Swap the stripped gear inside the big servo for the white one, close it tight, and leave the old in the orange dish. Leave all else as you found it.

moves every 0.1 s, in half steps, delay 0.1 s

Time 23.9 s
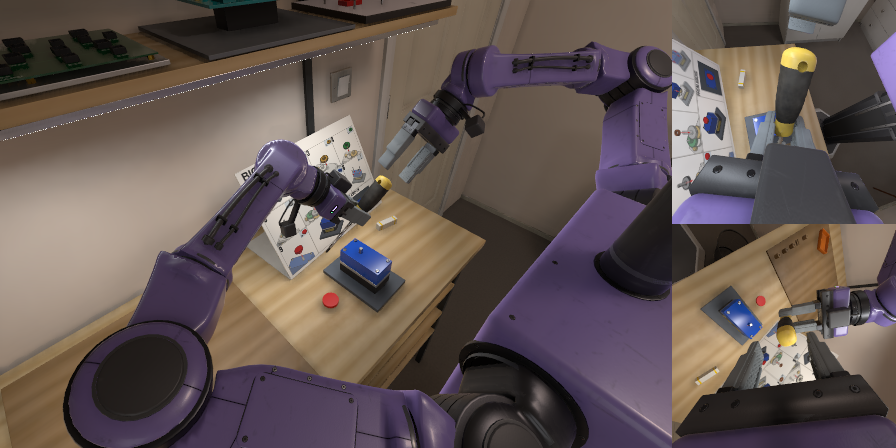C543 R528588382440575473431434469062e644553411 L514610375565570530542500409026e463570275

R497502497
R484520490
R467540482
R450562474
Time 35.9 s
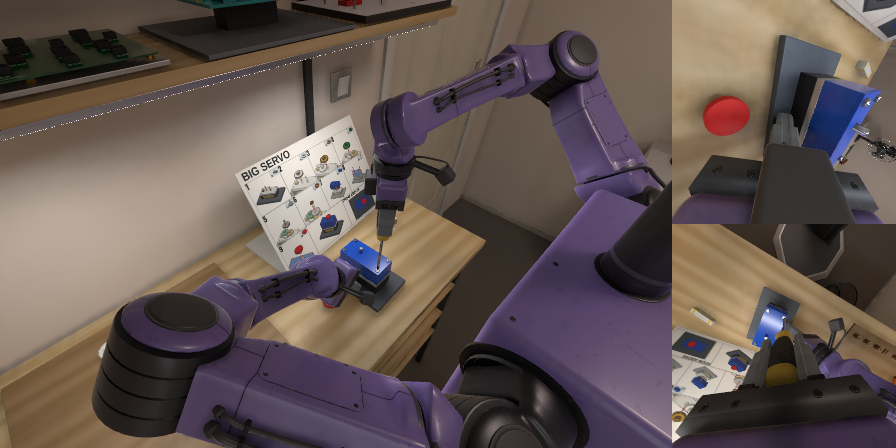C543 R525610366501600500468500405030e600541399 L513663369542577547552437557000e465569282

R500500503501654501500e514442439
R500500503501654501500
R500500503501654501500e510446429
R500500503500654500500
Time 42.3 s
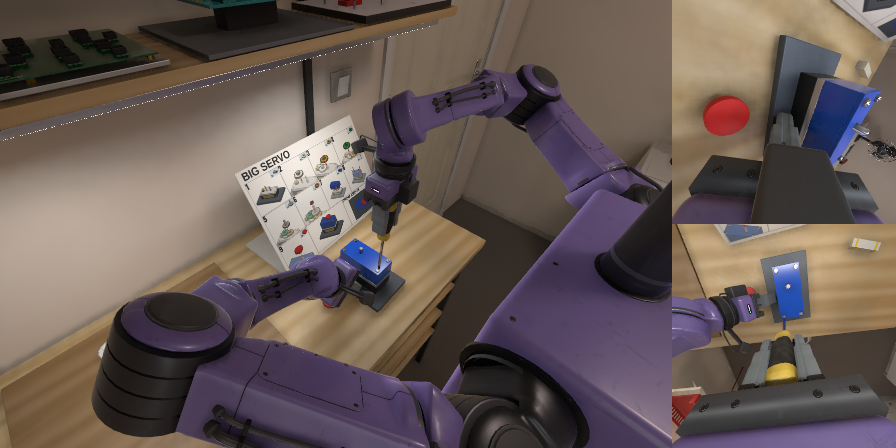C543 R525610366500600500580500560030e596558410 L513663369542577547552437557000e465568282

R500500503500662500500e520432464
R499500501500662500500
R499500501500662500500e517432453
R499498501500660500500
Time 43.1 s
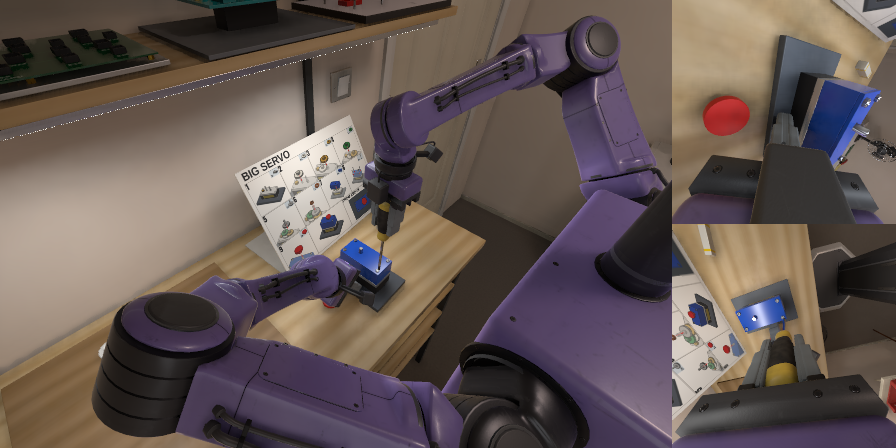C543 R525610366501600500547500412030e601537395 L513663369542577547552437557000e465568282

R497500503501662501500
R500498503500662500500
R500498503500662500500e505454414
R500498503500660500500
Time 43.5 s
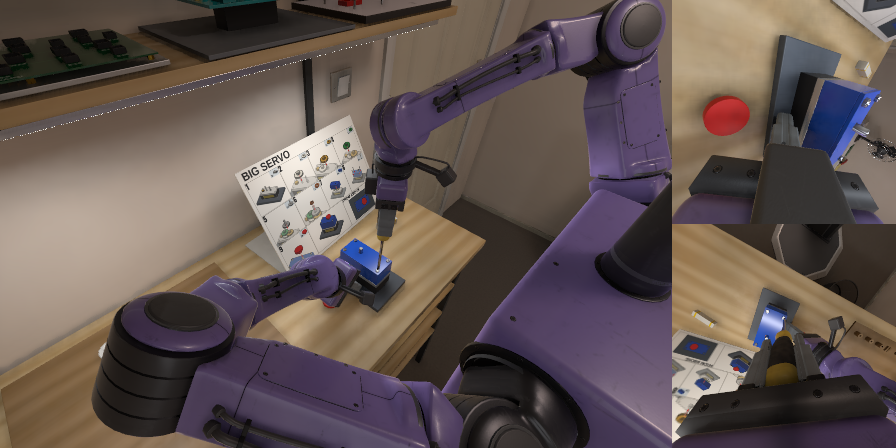C543 R525610366500600500464500407030e603528382 L513663369542577547552437557000e465568282

R497500503500660500500e500474439
R497500503500660500500e499486466
R497500503500660500500e501496490
R500500503500660500500e501498493
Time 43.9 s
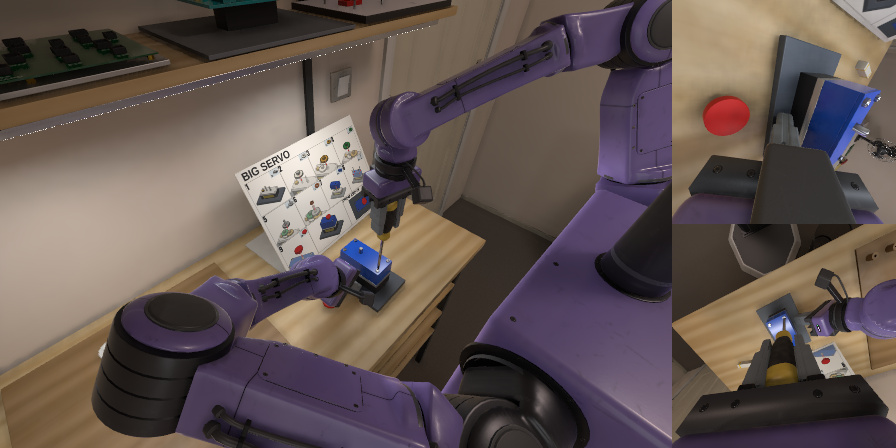C543 R525610366500600500406500466030e603525375 L513663369542577547552437557000e465568282

R500500503500654500500e501494484
R499500501500614500500
R499500501
R499500501500528500500
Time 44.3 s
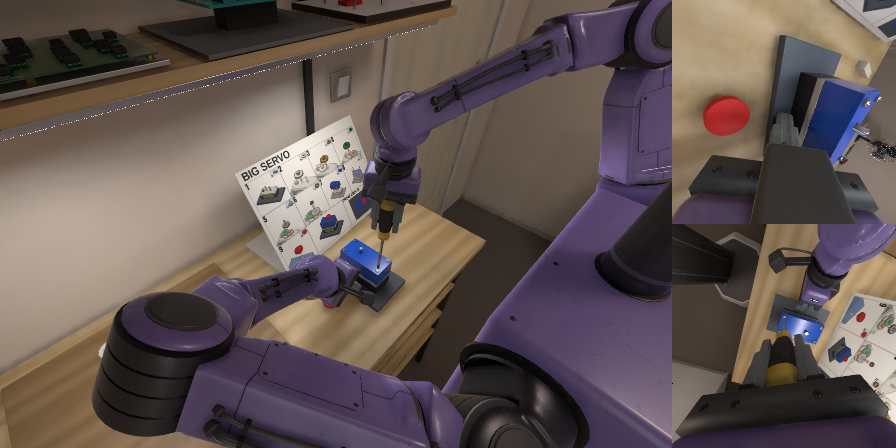C543 R525610366500600500405500532030e603524372 L513663369542577547552437557000e465568282

hold
hold
hold
R500512500
R500520500500492500500
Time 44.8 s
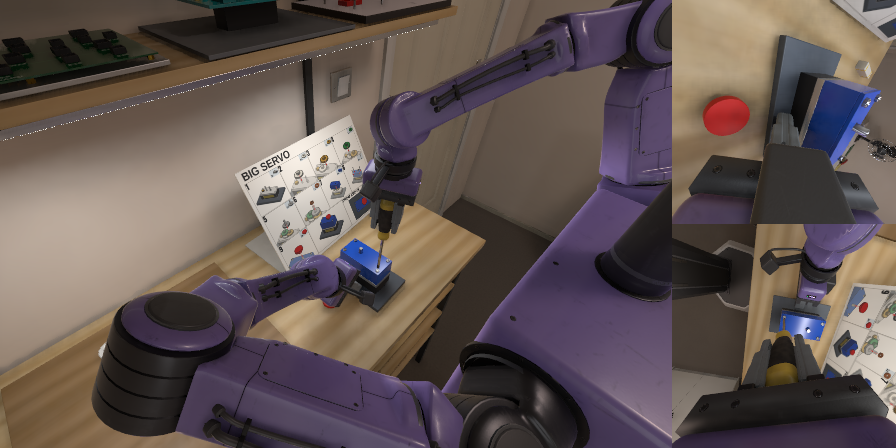C543 R525610366500600500407500536030e603524372 L513663369542577547552437557000e465568282

R500522503500452500500e495514534
R500514503500406500500e497524561
R500506503500368500500e499536585
R500506503499350499500
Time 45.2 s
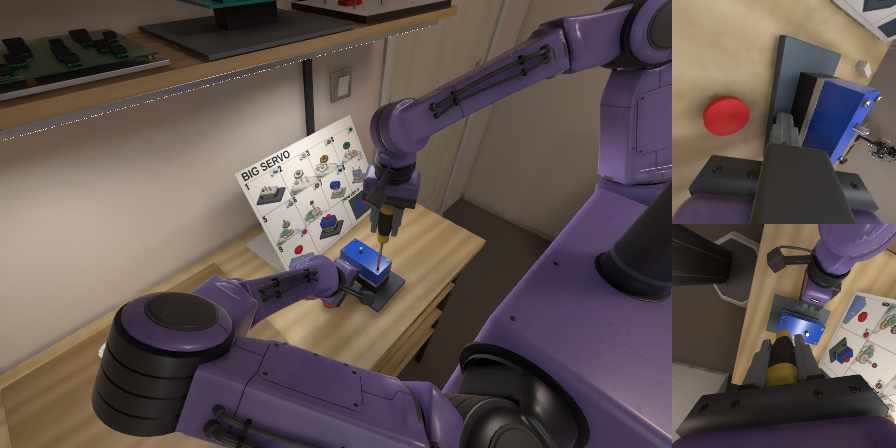C543 R525612366500600501400500509030e602526378 L513663369542577547552437557000e465568282

R499506504499342499500
R499506504499340499500e494558591
R499506504499338499500
R499506504499338499500e489568584
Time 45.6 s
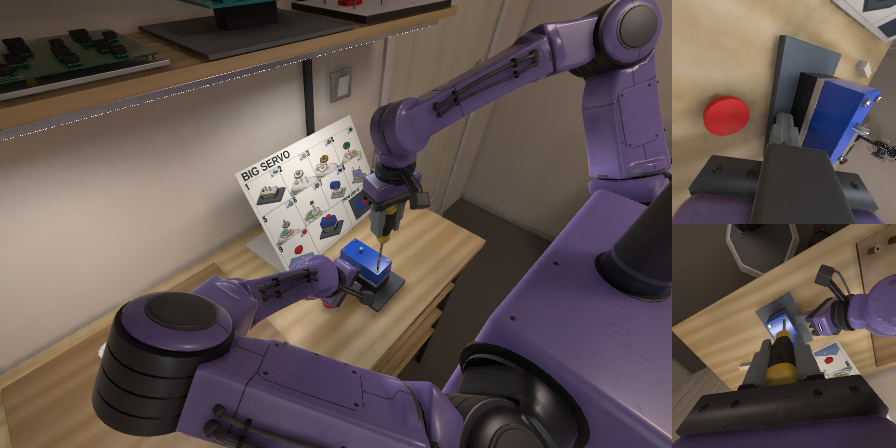C543 R525612366500600501426500433030e602534391 L513663369542577547552437557000e465568282

R499506504499338499500
R499506501499338499500e486572570
R499506501499338499500
R499506501499338499500e484576557
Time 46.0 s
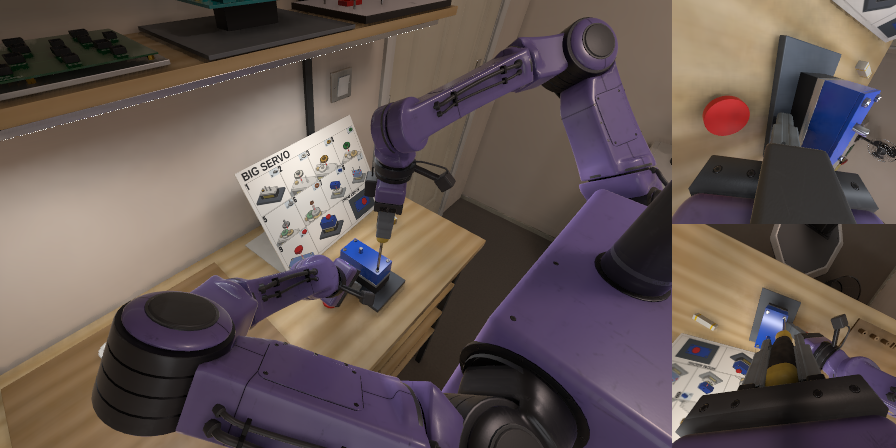C543 R525612366500600501502501400030e600544402 L513663369542577547552437558000e465568282

R499506501499338499500
R499506501499338499500e483580547
R499506501499338499500
R499506501499338499500e480582539
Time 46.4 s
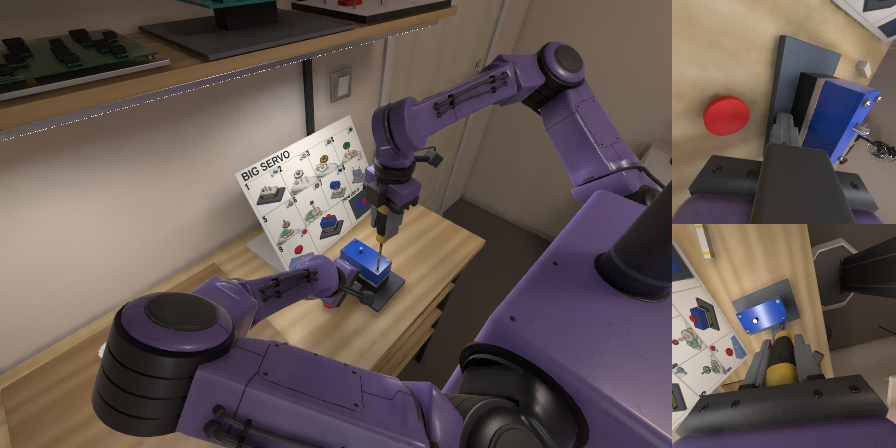C543 R525612366500600501577501436030e597555408 L513663369542577547552437557000e465569282

R499506501497338497500
R500506503499338499500e478582529
R500506503499338499500
R500506503499338499500e476586519
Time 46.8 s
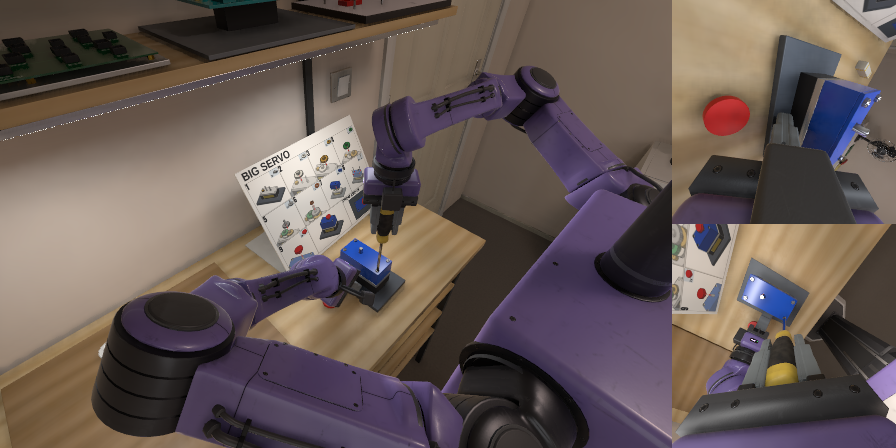C543 R525612366500600501599500516030e594566413 L513663369542577547552437557000e465568282

R500506503499338499500
R500506500499338499500
R500506500499338499500e475580503
R500506500499338499500
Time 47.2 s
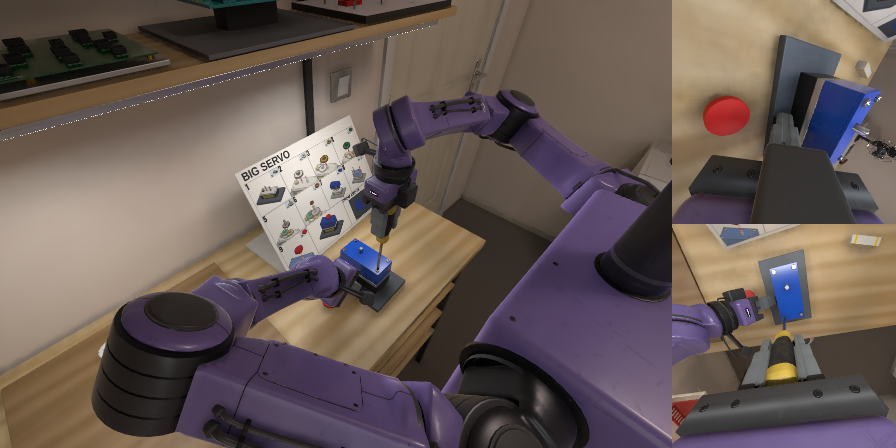C543 R525612366500600501552500585030e590577414 L513663369542577547552437557000e465568282

R500506503499338499500
R500506503497338500500e486548497
R500506503497336500500e499526501
R501506501497336500500e501514501
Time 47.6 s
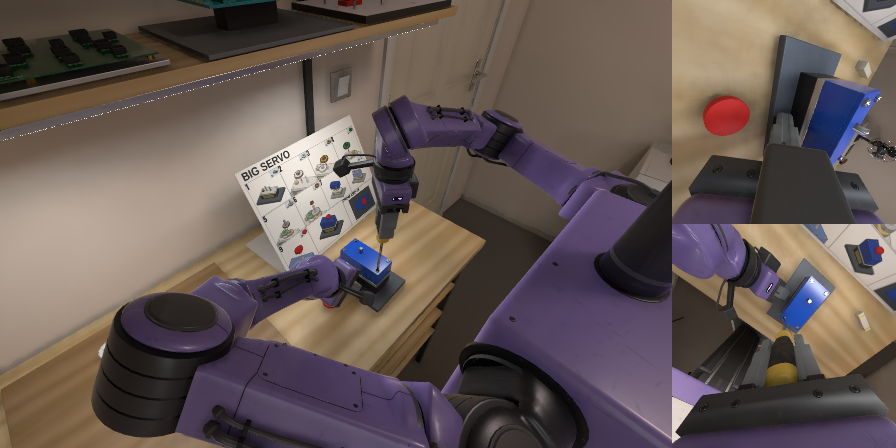C543 R525612366500600500470500595030e588585414 L513663369542577547552437557000e465568282

R501506501499338499500
R499506501499346499500
R499506501499386499500
R499506501499432499500
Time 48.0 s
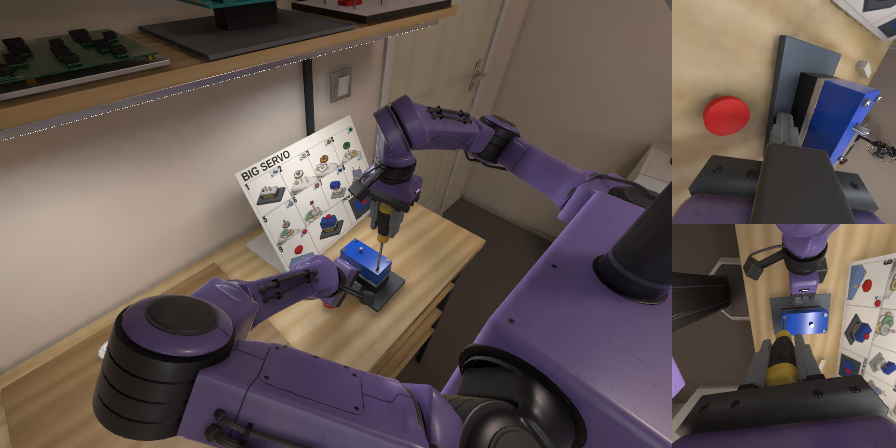C543 R525612366500600500409500541030e586588413 L513663369542577547552436557000e465569282

hold
hold
hold
hold
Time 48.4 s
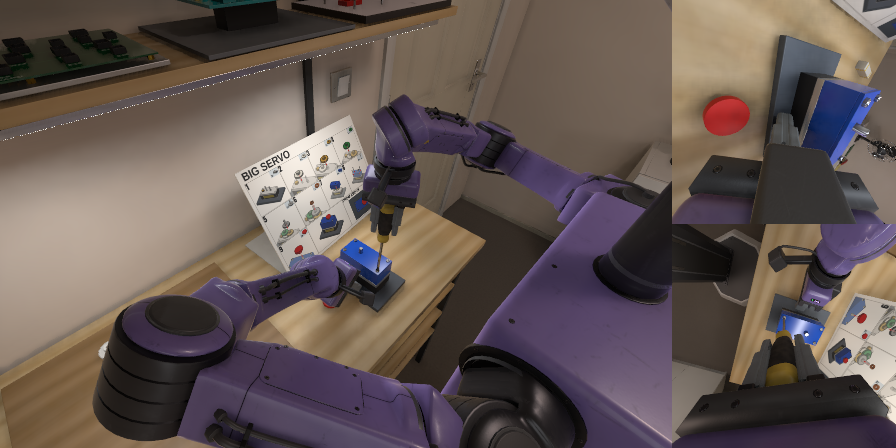C543 R525612366500600500403500522030e586590413 L513663369542577547552437557000e465569282

R499494501
R500484500499506501500
R500482500499546501500
R500486500500594500500
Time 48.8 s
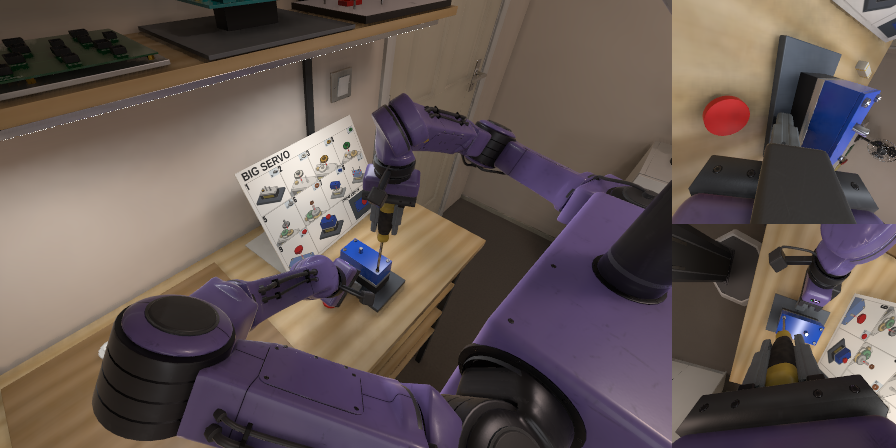C543 R525610366500600500404500527030e586588413 L513663369542577547552437558000e465569282

R499494501500632500500e523436505
R497498503500650500500
R497500503500658500500e527432501
R499500504500660500500
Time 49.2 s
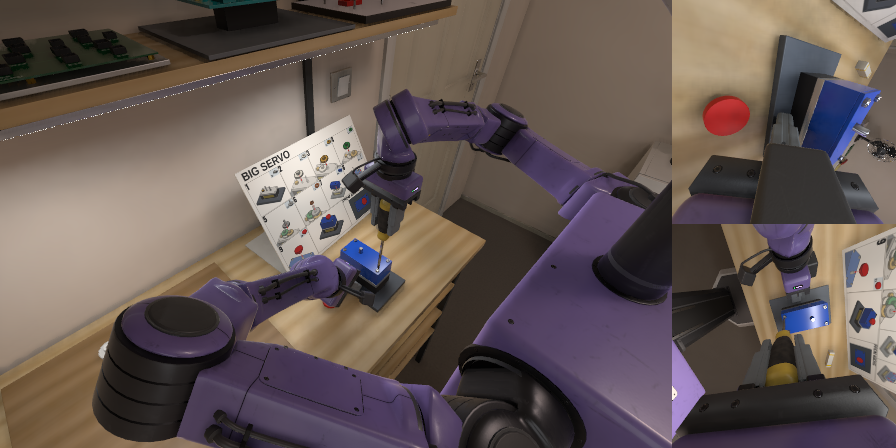C543 R525609366500600500447500584030e590577414 L513663369542577547552437557000e465569282

R500500503500660500500e528428494
R500498503500660500500
R499498501501660501500e527426484
R499498501501660501500
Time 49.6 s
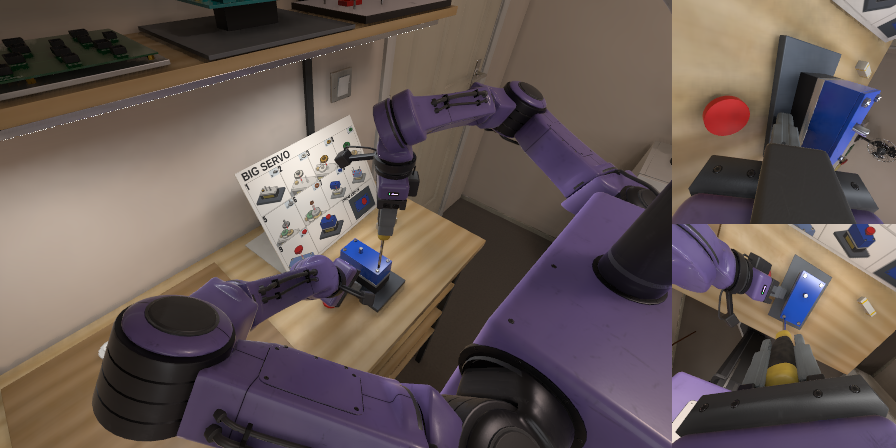C543 R525609366501600500529500596030e594566412 L513663369542577547552437557000e465569282

R499500501501660501500e524430475
R500500503500660500500
R500500503500662500500e522432468
R500500503500662500500
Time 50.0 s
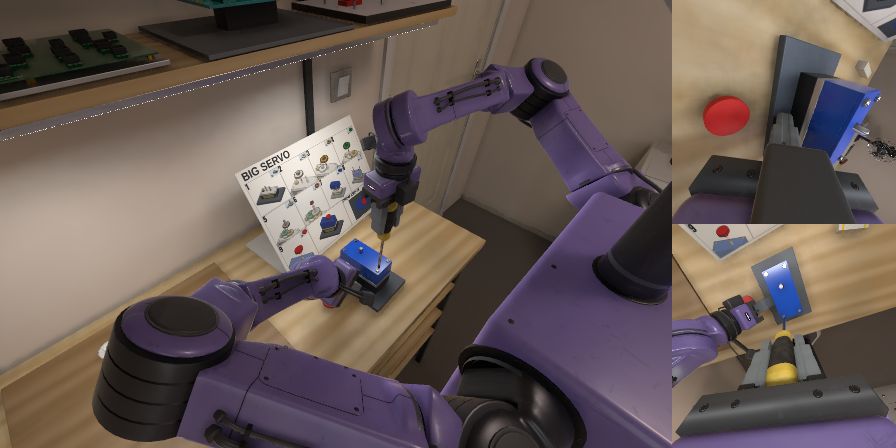C543 R525610366500600500591500541030e597555408 L513663369542577547552437557000e465569282

R499500501500662500500
R499500501500660500500e519430451
R497498503500660500500
R499498504500660500500e516436443
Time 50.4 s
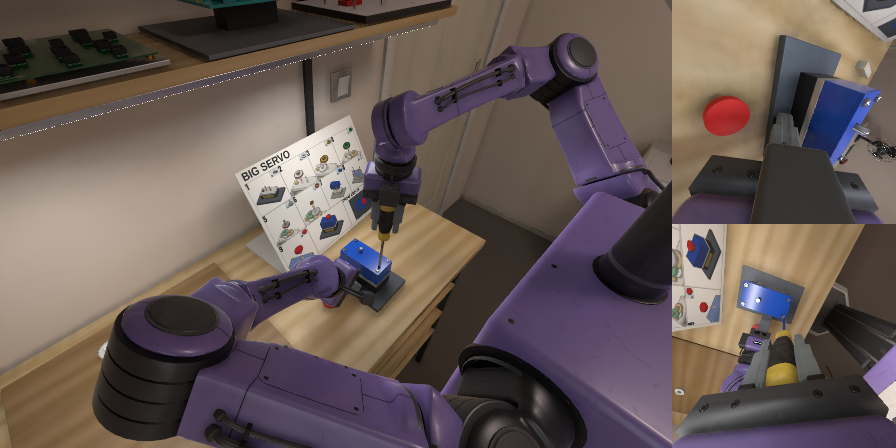C543 R525610366500600500591500458030e600544401 L513663369542577547552437557000e465569282

R499498504500660500500
R500500503500660500500e514440430
R500500503500662500500
R500500503500662500500e510448421
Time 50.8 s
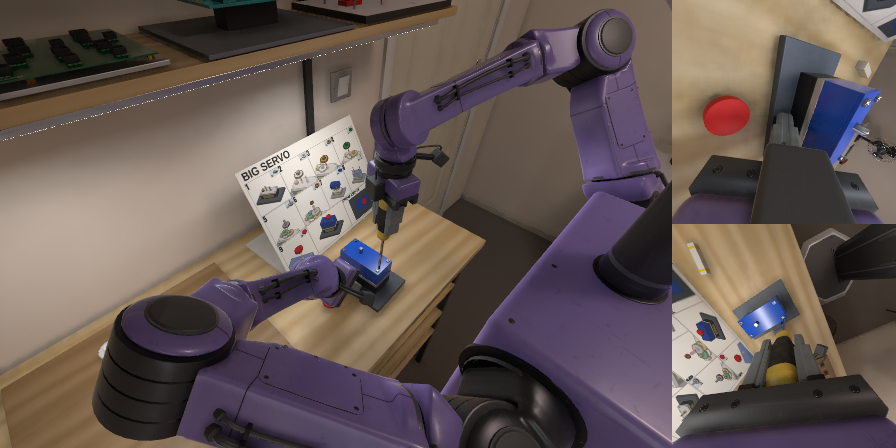C543 R525610366500600500528499404030e603534391 L513663369542577547552437557000e465569282

R499498504501662501500
R497498503500660500500
R497498503500660500500e501466426
R497500503500660500500e500482453
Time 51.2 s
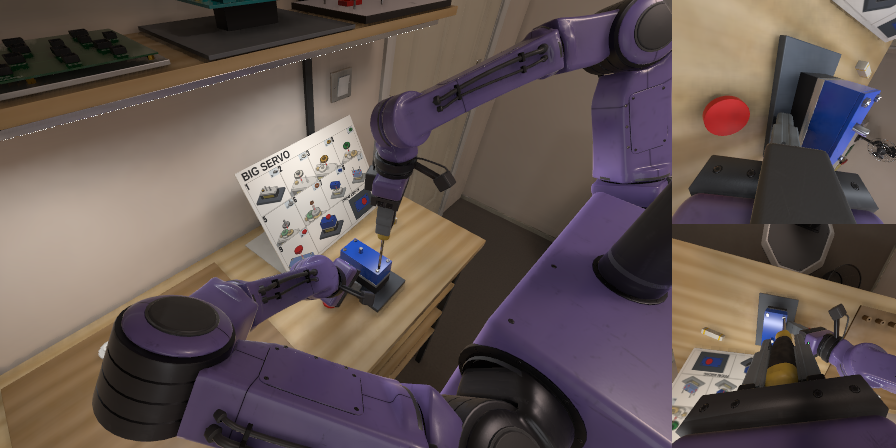C543 R525609366500600500445500416030e603527377 L513663369542577547552436557000e465569282

R499500504500660500500e500492480
R500500503500660500500e500498494
R500500503500660500500e501500501
R500500500500654500500e500498494
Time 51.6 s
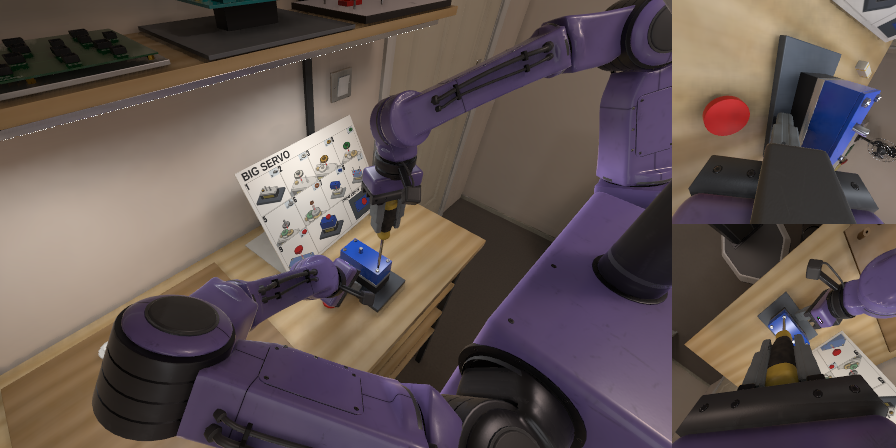C543 R525609366500600500401500487030e603526375 L513663369542577547552437557000e465569282

R499500501500614500500
R499500501500568500500
hold
hold
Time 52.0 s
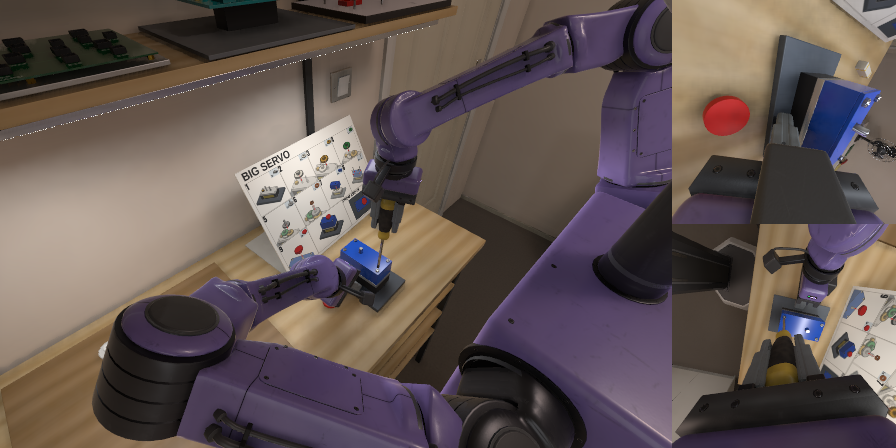C543 R525609366500600500406500535030e603525373 L513663369542577547552437557000e465569282

hold
hold
R500512503
R500520503500492500500
R500522503500452500500e492514534
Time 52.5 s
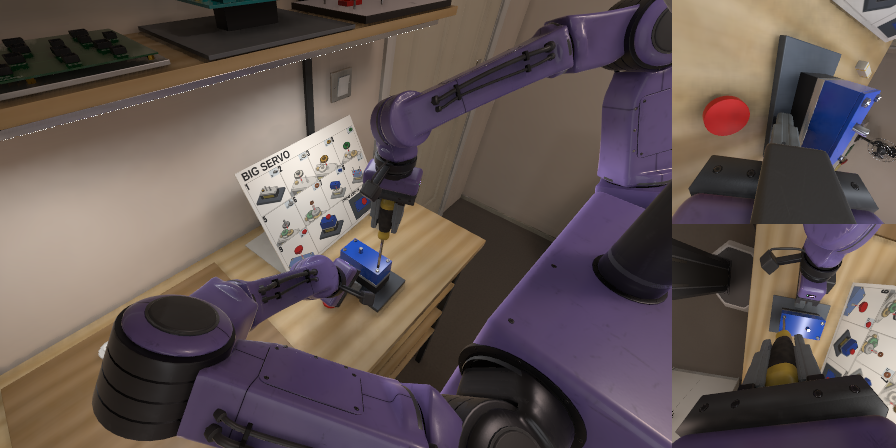C543 R525610366500600500407500536030e603525373 L513663369542577547552437557000e465569282

R499514501500406500500e494526561
R499506501499368499500e496538582
R499506501499348499500
R497506503499342499500e494554591
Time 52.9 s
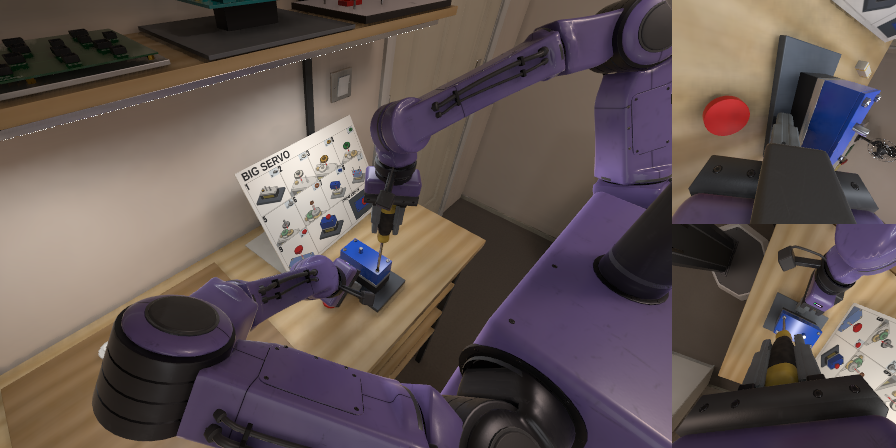C543 R525612366500600501400500490030e603530383 L513663369542577547552437557000e465569282

R499506501499338499500
R499506501499338499500e489564587
R499506504497338497500
R499506504497338497500e486572575
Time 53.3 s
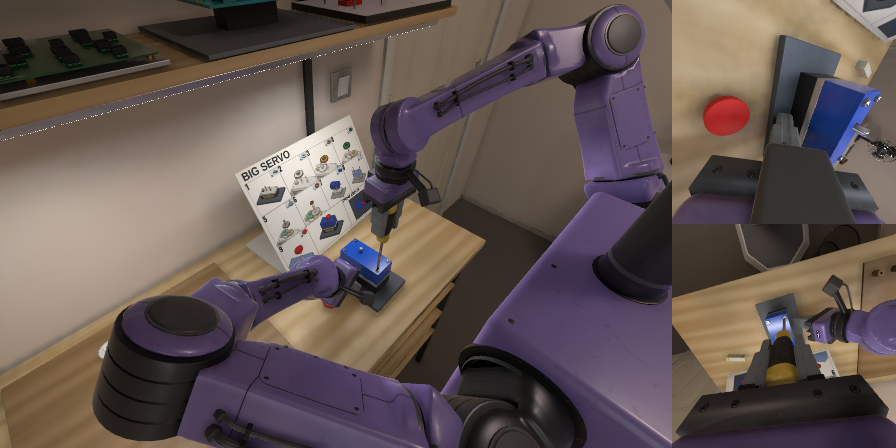C543 R525612366500600501442501419030e601538395 L513663369542577547552437557000e465569282

R499506504497338497500
R499506501499338499500e483576561
R499506501499338499500
R499506501499338499500e481576549
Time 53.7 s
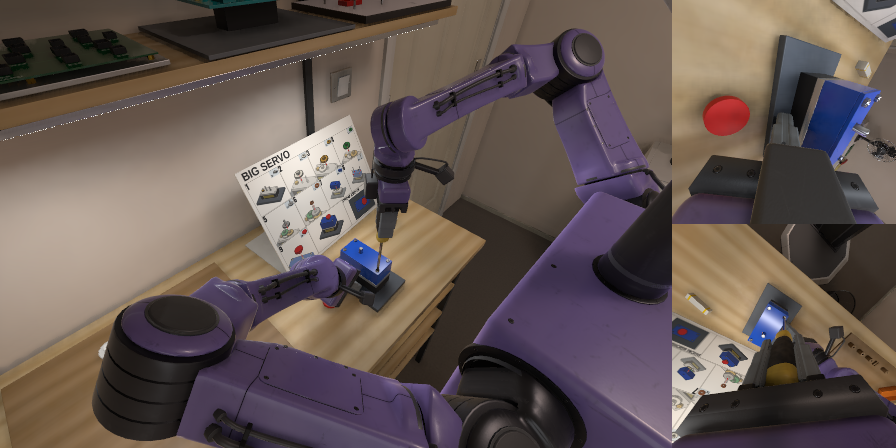C543 R525611366500600501523501403030e599548404 L513663369542577547552437557000e465569282

R500506503499338499500
R500506503499338499500e480578539
R501506501499338499500
R500506500499338499500e475582529
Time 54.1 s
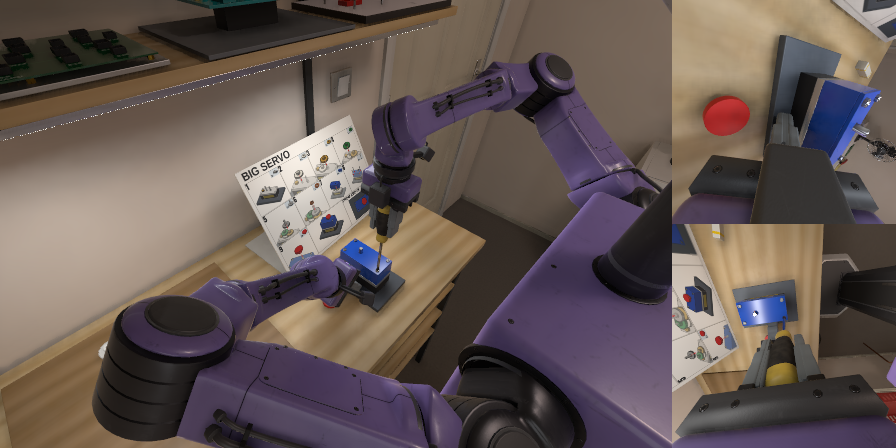C543 R525611366500600500589501454030e596559410 L513663369542577547552436557000e465569282

R499506501499338499500
R500506503499338499500e475582520
R500506503499338499500
R501506501500338500500e475582512
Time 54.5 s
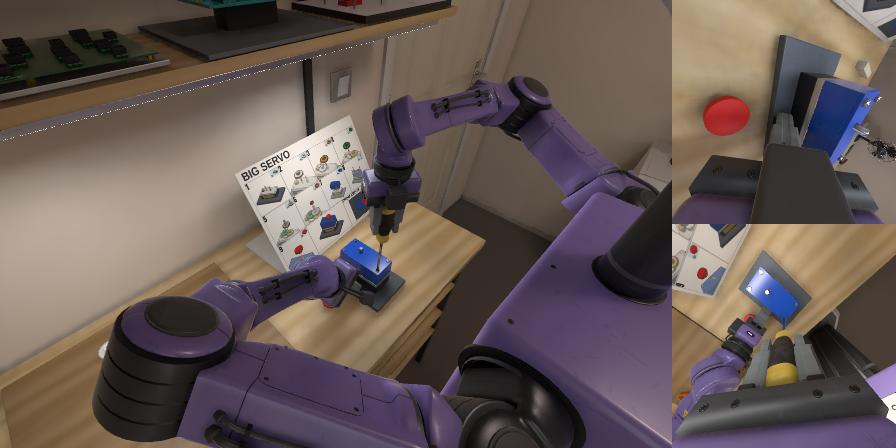C543 R525611366500600500593500537030e593571413 L513663369542577547552436557000e465569282

R501506501500338500500
R501506501500338500500e475580503
R500506503499338499500
R500506503499338499500e484550499
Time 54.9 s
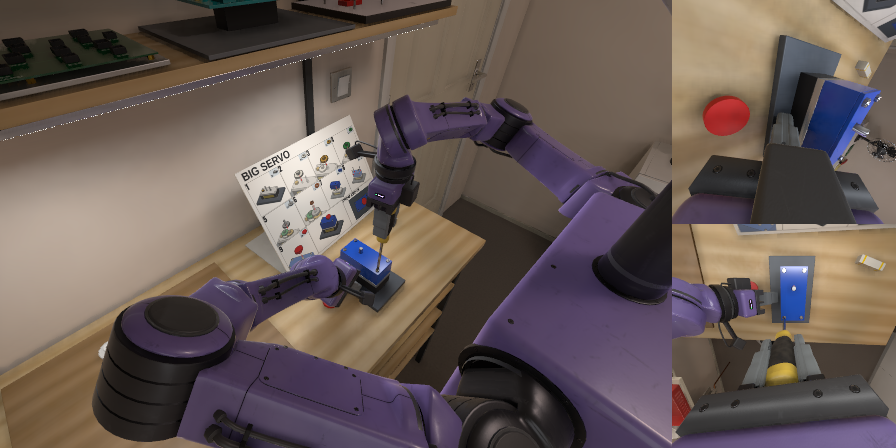C543 R525611366500600501533500594030e589582414 L513663369542577547552436557000e465569282

R500506503499338499500e494526500
R500506503499338499500e497516500
R500506503499338499500e496514499
R499506501499336499500
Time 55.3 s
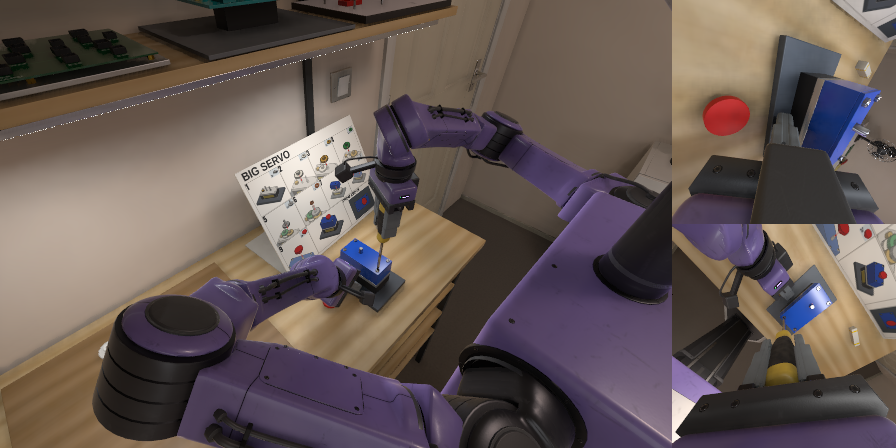C543 R525611366500600500450500587030e588585414 L513663369542577547552437557000e465569282

R499506501499344499500
R500506503499384499500
hold
hold
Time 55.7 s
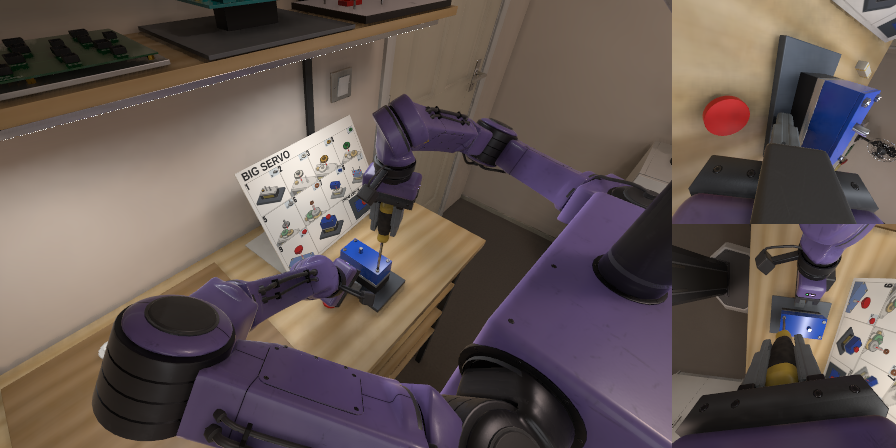C543 R525611367500600500404500529030e586590413 L513663369542577547552436557000e465569282

hold
R499506501500496500500
hold
hold
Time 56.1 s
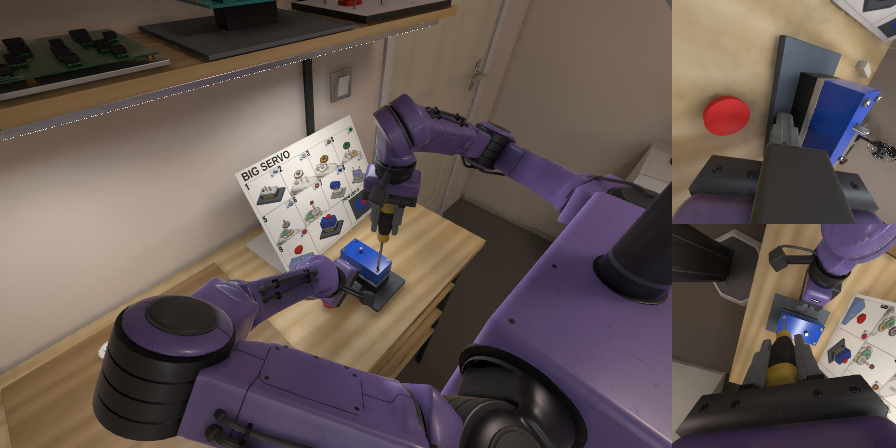C543 R525611367500600500402500522030e586590413 L513663369542577547552437557000e465569282

R499494501
R499484501499508499500
R499482501499548499500
R499486501500594500500
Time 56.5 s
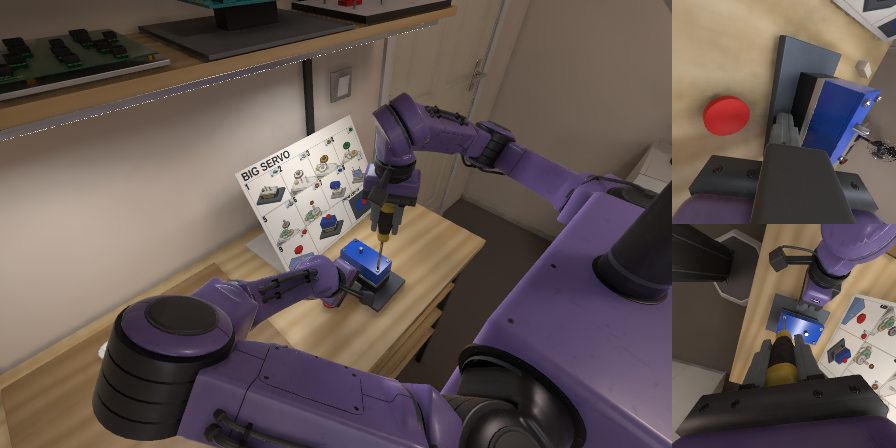C543 R525610366500600500404500527030e586588413 L513663369542577547552437557000e465569282

R499494501500632500500
R499498501500650500500e528432505
R500498503499656501500
R500500503501660501500e527432498
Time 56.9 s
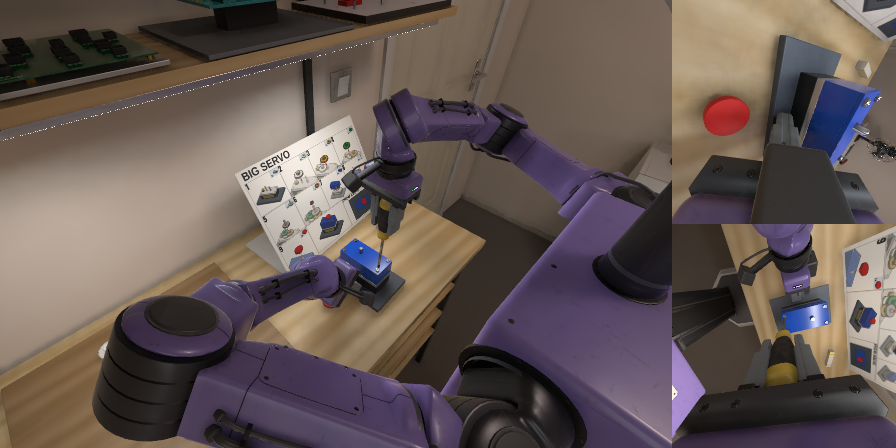C543 R525609366501600500447500585030e590578414 L513663369542577547552436557000e465569282

R499500501501660501500
R499500501500660500500
R499500501500660500500e527426484
R500498503500660500500
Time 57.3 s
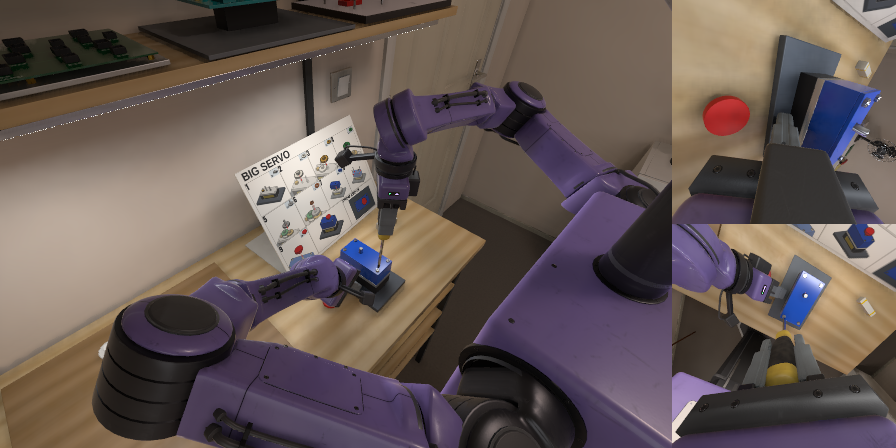C543 R525609366500600500529500596030e594566412 L513663369542577547552437557000e465569282

R500498503500662500500e523428475
R499498504500662500500
R499500501500660500500e523430467
R499500501501660501500
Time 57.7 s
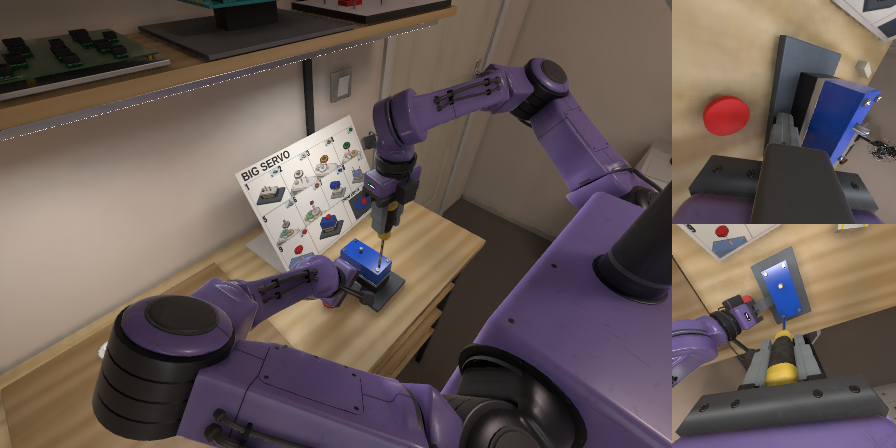C543 R525609366500600500591500541030e598555408 L513663369542577547552437557000e465569282

R499500501500660500500e520432456
R500498503500660500500
R499498504500662500500e517434447
R499498504500662500500
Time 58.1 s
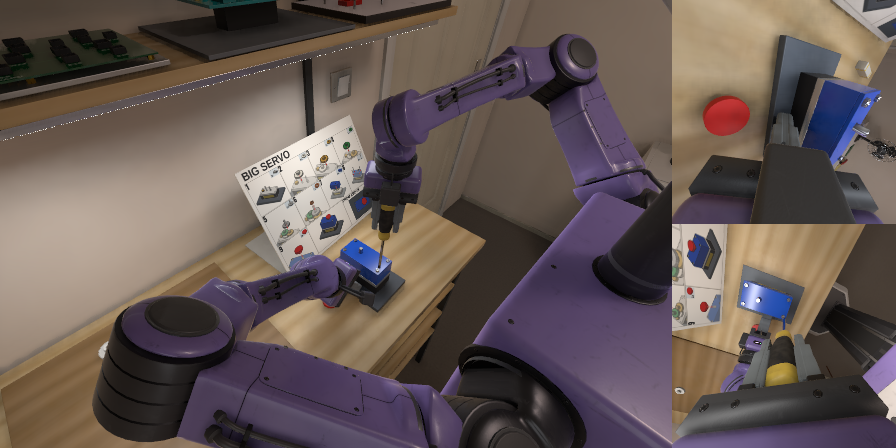C543 R525609366500600500591500458030e601544401 L513663369542577547552436557000e465569282

R497500503500662500500e513438437
R499500501500660500500
R500500503500660500500
R500500503500660500500e510446421
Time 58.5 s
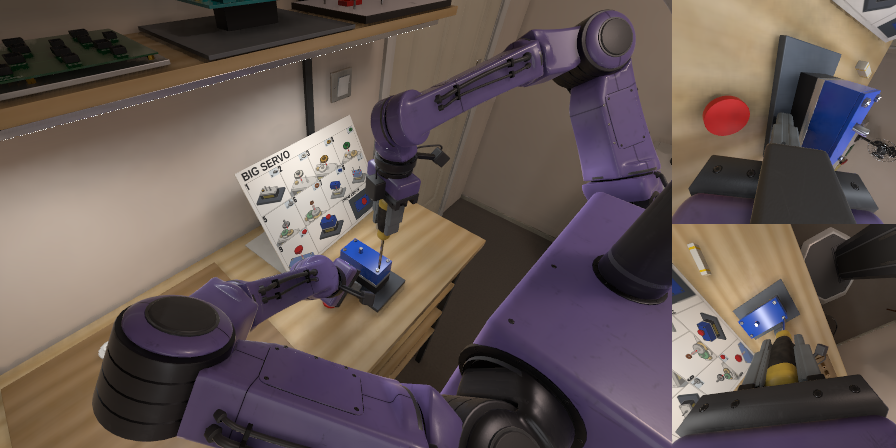C543 R525609366500600500527500404030e603534391 L513663369542577547552437557000e465569282

R499498504500660500500
R499500504500660500500
R499498504500660500500e501466426
R497500503500662500500e500480453
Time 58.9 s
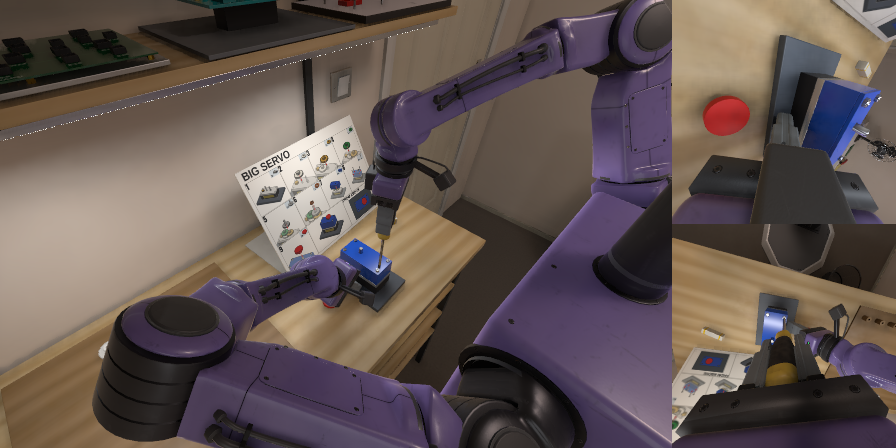C543 R525609366500600500445500416030e604527377 L513663369542577547552436557000e465569282

R500500503500662500500e500492480
R499500501500662500500e500498494
R499500501500660500500e501500501
R499500501500652500500e500498494
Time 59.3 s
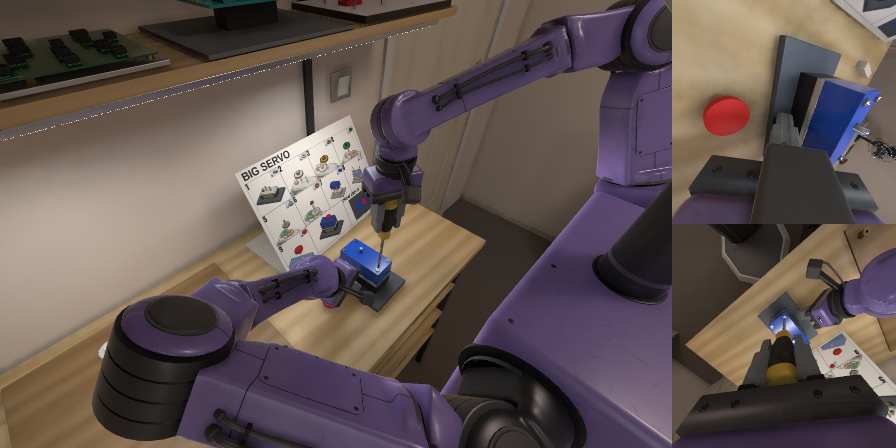C543 R525609367500600500401500487030e603526375 L513663369542577547552437557000e465569282

R499500501500612500500
R500500503500568500500
hold
hold
